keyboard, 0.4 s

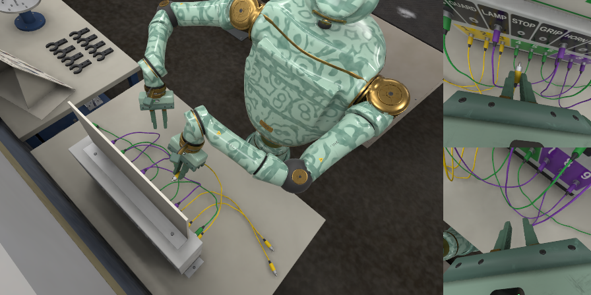R -146 817 541, 6 91 -41, -99 0 -13, 24. L -62 784 343, -27 91 -31, -74 1 67, 13. Base. Camera 982, 8 87 49, 100 -9 0

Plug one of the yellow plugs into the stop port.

L> a28 f19 s31 x13
